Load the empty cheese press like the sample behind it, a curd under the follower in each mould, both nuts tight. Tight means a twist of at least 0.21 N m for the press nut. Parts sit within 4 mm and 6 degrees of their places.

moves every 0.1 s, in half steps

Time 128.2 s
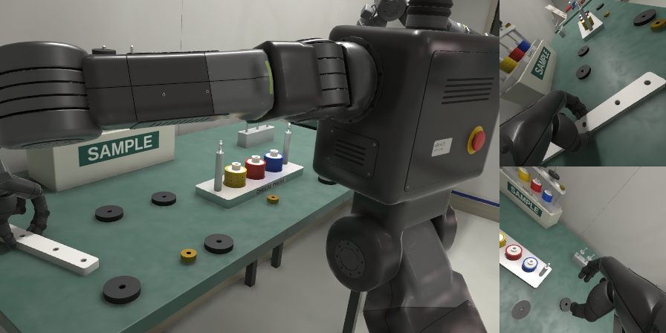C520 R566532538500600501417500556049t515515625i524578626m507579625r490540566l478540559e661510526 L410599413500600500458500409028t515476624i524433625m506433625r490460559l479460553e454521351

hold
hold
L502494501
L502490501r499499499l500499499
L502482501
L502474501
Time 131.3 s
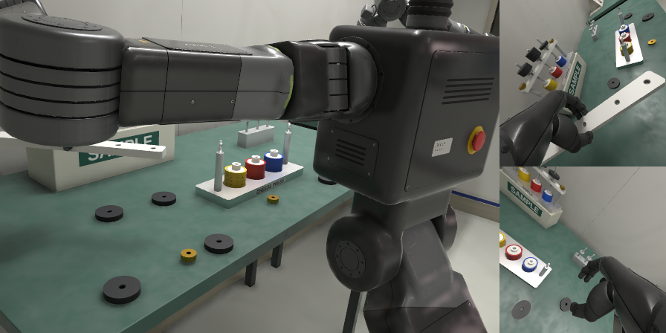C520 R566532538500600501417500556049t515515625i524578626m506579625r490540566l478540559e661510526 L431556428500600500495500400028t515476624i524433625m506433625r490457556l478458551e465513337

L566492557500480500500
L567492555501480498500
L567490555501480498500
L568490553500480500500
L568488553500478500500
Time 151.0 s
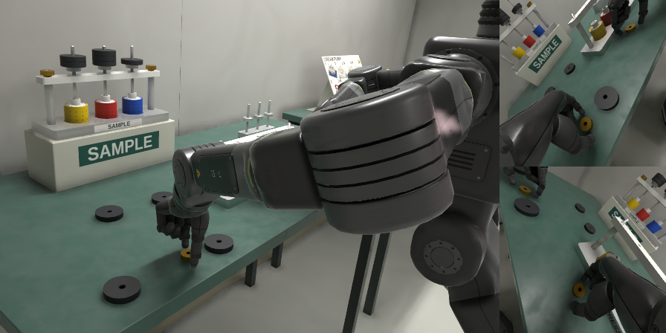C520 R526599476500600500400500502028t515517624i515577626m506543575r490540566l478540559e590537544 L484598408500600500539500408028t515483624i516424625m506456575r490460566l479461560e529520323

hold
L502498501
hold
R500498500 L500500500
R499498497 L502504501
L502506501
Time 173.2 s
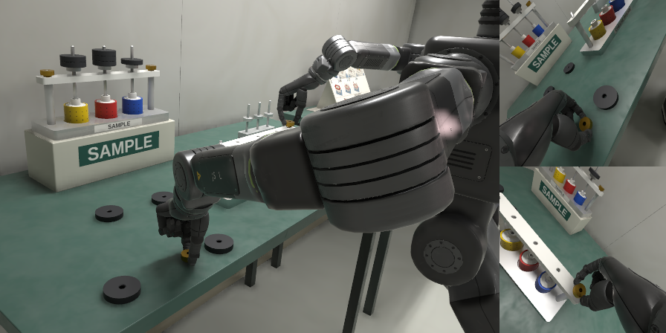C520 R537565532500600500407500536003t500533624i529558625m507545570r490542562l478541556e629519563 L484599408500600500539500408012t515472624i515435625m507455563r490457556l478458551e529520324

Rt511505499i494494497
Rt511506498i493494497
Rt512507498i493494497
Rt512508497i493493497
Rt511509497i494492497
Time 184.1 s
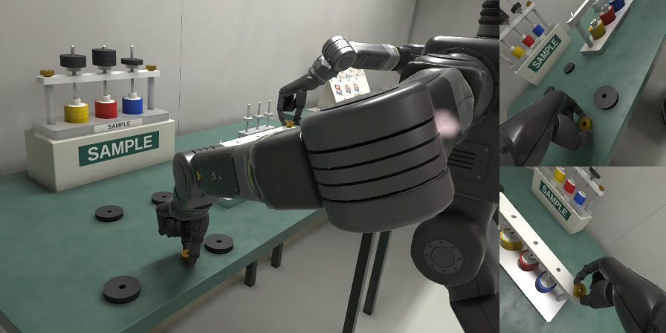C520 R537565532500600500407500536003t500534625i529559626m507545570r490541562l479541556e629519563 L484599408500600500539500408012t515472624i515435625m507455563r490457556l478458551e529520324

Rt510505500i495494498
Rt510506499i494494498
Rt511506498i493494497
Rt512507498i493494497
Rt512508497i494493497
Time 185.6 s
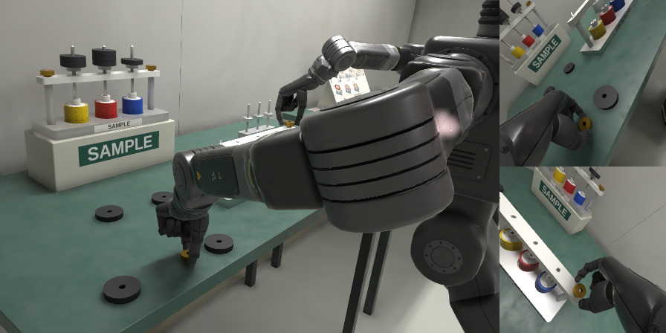C520 R537565532500600500407500536013t500527625i529566626m507545570r490541562l479541556e629519563 L484599408500600500539500408012t515472624i515435625m507455563r490457556l478458551e529520324

Rt504510499i497490498
Rt508510499i494489497
Rt509506500i495493498
Rt509505500
Rt510505500i495495498
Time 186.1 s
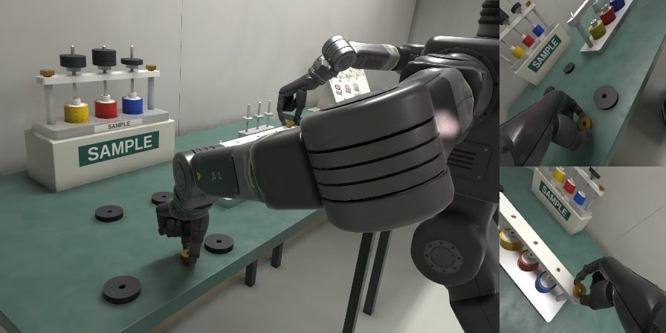C520 R537565532500600500407500536003t500534625i529558625m507545570r490541562l479541556e629519563 L484599408500600500539500408012t515472624i515435625m507455563r490457556l478458551e529520324

Rt510505499i494495498
Rt511506499i493495498
Rt511507498i493494497
Rt511508498i494493498
Rt511509497i495492497
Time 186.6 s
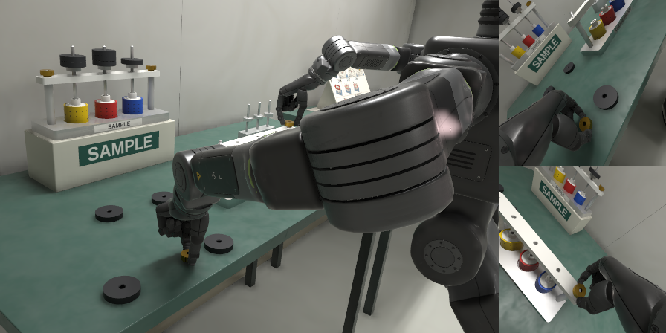C520 R537565532500600500407500536010t507529625i521563626m507545570r490541562l479541556e629519563 L484599408500600500539500408012t515472624i515435625m507455563r490457556l478458551e529520324

hold
Rt504499500i497501500
Rt502497500i498504500
Rt501496500i499505500
Rt497497500i503503500
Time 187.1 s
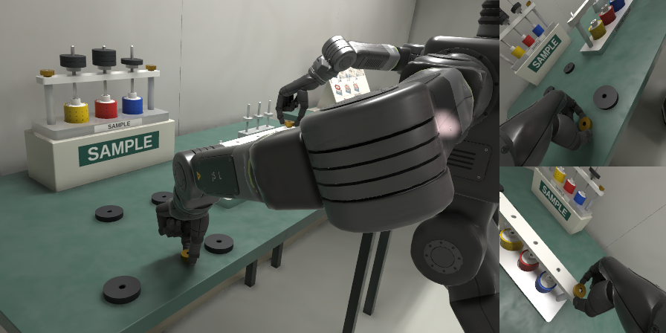C520 R537565532500600500407500536016t514525625i515568626m507545570r490541562l479541556e629519563 L484599408500600500539500408012t515472624i515435625m507455563r490457556l478458551e529520324

Rt491500500i510500500
Rt486505500i514495500
Rt486508500i513493500
Rt493509499i507492499
Rt501510500i499491499
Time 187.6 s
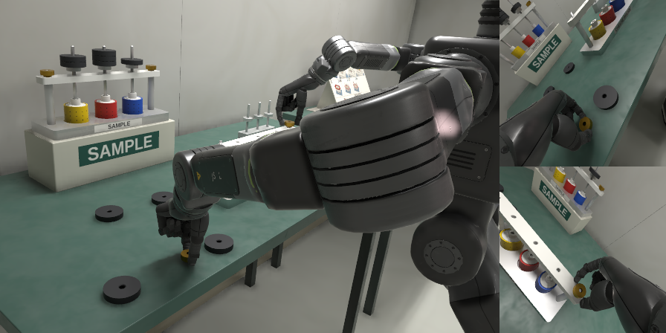C520 R537565532500600500407500536011t498529625i531564626m507545570r490541562l479541556e629519563 L484599408500600500539500408012t515472624i515435625m507455563r490457556l478458551e529520323

Rt507511500i494490498
Rt508510499i494490498
Rt510506500i496494498
Ri496494498
Rt510505499i494495497
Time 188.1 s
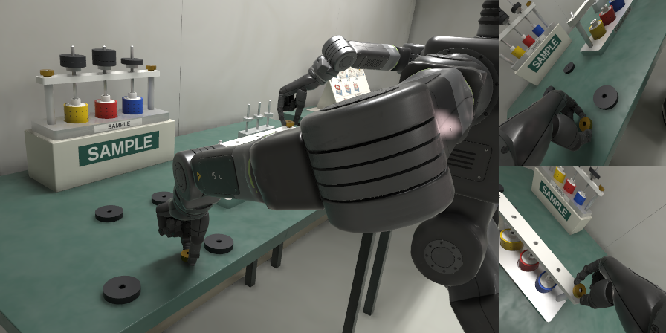C520 R537565532500600500407500536004t501533625i528559626m507545570r490541562l479541556e629519563 L484599408500600500539500408012t515472624i515435625m507455563r490457556l478458551e529520324

Rt511506498i494495497
Rt511506498i493494497
Rt511507498i494493498
Rt510508498i494492498
Rt510509497
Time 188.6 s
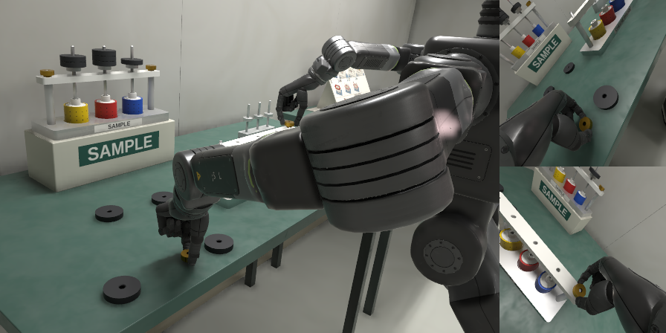C520 R537565532500600500407500536011t510529625i519564626m507545570r490541562l479541556e629519563 L484599408500600500539500408012t515472624i515435625m507455563r490457556l478458551e529520324

Ri498491497
Rt502498500i498503500
Rt501495500i499505500
Rt498496500i501505500
Rt493498500i507502500
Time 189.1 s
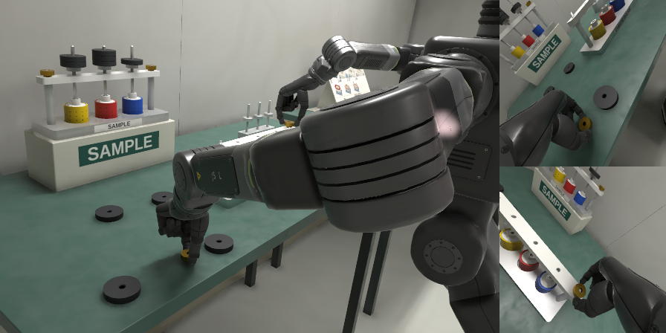C520 R537565532500600500407500536018t514524625i515569626m507545570r490541562l479541556e629519563 L484599408500600500539500408012t515472624i515435625m507455563r490457556l478458551e529520324

Rt487503500i513497500
Rt485507500i514493500
Rt490509500i510492500
Rt498509500i502492499
R502500501t506511499i496490498
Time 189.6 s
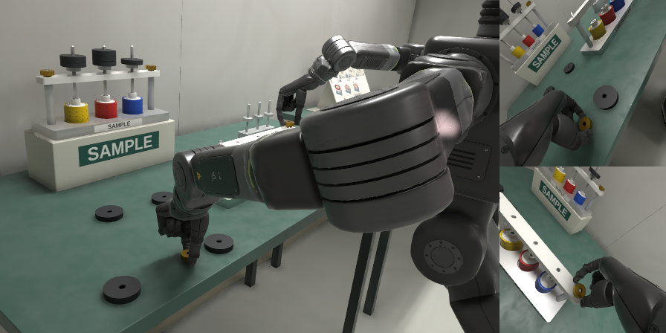C520 R537565532500600500407500536008t498530625i532562626m507545570r490541562l479541556e629519563 L484599408500600500539500408012t515472624i515435625m507455563r490457556l478458551e529520323

Rt508511499i493490497
Rt509506500i495493498
Rt509505500i495494498
Rt510505500i495494498
Rt510506499i494495498
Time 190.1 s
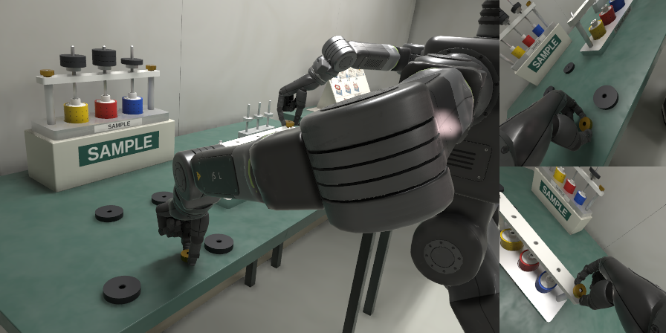C520 R537565531500600500407500536005t502532625i527560626m507545570r490541562l479541556e629519563 L484599408500600500539500408012t515472624i515435625m507455563r490457556l478458551e529520323

Rt511506498i494494497
Rt512507498i494494497
Rt511508497i494493497
Rt510509497i495492497
Rt508510497
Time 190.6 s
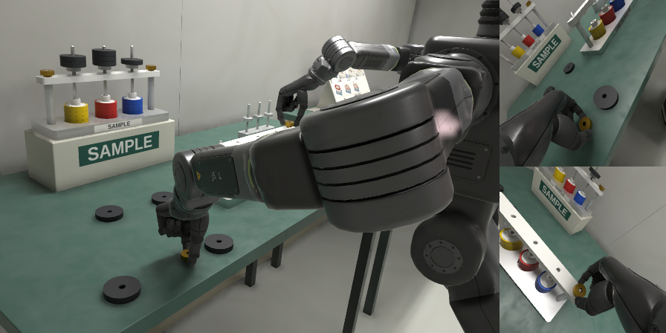C520 R537565532500600500407500536012t511528625i517565626m507545570r490541562l479541556e629519563 L484599408500600500539500408012t515472624i515435625m507455563r490457556l478458551e529520324

Rt503499500i497501500
Rt502496500i499504500
Rt501496500i500505500
Rt496498500i505503500
Rt489501500i511499500
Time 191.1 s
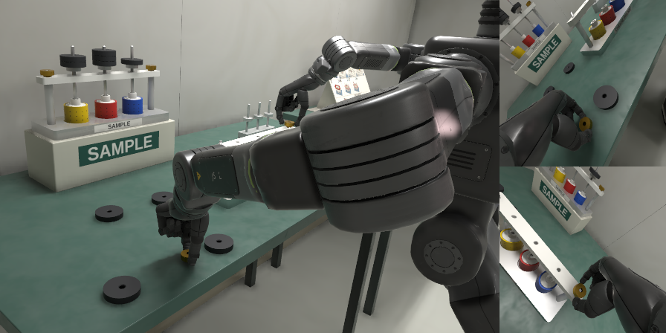C520 R537565531500600500407500536018t514524625i516569626m507545570r490541562l479541556e629519563 L484599408500600500539500408012t515472624i515435625m507455563r490457556l478458551e529520323

Rt485506500i514494500
Rt486508500i512492500
Rt494509500i505492500
Rt503510500i498491499
Rt509511499i494490497
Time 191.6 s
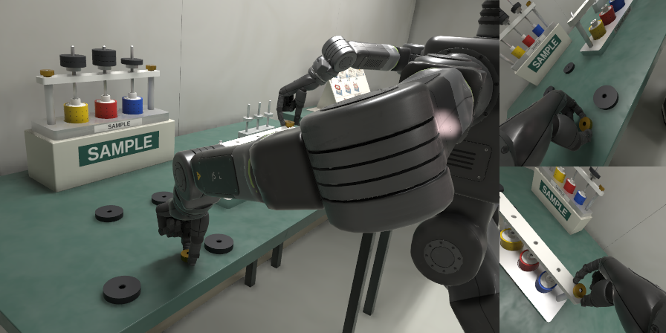C520 R537565532500600500407500536006t497532625i531561626m507545570r490541562l479541556e629519563 L484599408500600500539500408012t515472624i515435625m507455563r490457556l478458551e529520323

Rt510507500
Ri495494498
Rt509505500i495494498
Rt510506499i494494498
Rt511506498i494494497
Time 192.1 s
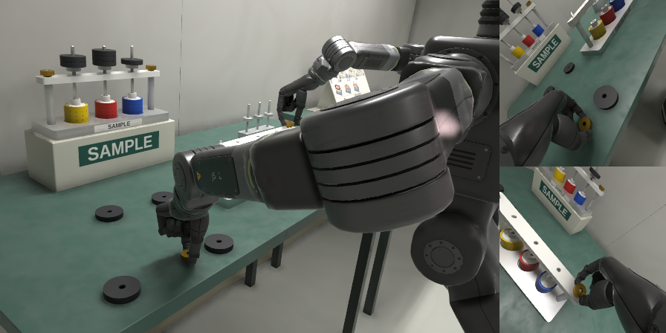C520 R537565531500600500407500536005t501532625i527560626m507545570r490541562l479541556e629519563 L484599408500600500539500408012t515472624i515435625m507455563r490457556l478458551e529520323

Rt511506498i493494497
Rt512507498i494493497
Rt511509498i494492498
Rt510510497
Rt504500500i496501500
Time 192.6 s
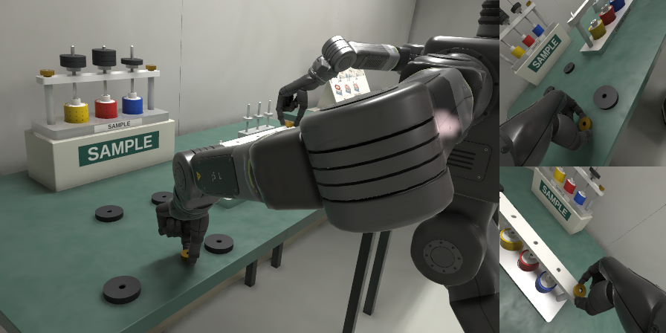C520 R537565532500600500407500536012t512528625i517565626m507545570r490541562l479541556e629519563 L484599408500600500539500408012t515472624i515435625m507455563r490457556l478458551e529520324

Rt502497499i498503499
Rt501496499i499505499
Rt498497500i503503500
Rt492499500i509501500
Rt486504500i513496500
